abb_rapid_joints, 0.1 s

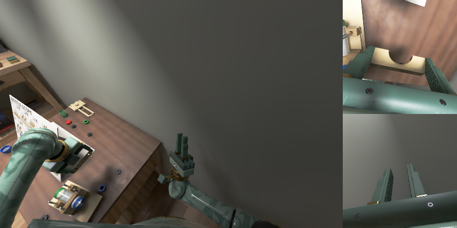R joints 14 6 -63 74 -104 -105 95, 376 -22 1037, 60 0 80, -71 -46 53, 26. L joints -11 34 13 127 80 -127 -60, 322 390 919, 20 3 -98, 89 -43 17, 85. Torso joints 409. Base. Head 3 48. Camera 122 4 1445, 67 3 -74, 5 -100 0
T_ROB_R: MoveAbsJ [13.6,6.1,-63.3,73.5,-104.1,-104.9,94.9], vmax, fine, tool0;
T_ROB_R: g_MoveTo 25.7;
T_ROB_L: MoveAbsJ [-10.9,33.9,12.9,126.9,79.6,-126.5,-60.0], vmax, fine, tool0;
T_ROB_L: g_MoveTo 85.1;
Set_torso [409.3];
Set_base [0.0,0.0,0.0];
Set_head [3.0,47.7];

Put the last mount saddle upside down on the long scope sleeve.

T_ROB_R: MoveAbsJ [13.6,6.1,-63.4,73.7,-104.1,-104.8,94.7], vmax, fine, tool0;
T_ROB_L: MoveAbsJ [-15.9,39.9,22.5,118.9,102.7,-127.1,-60.3], vmax, fine, tool0;
T_ROB_L: g_MoveTo 75.3;
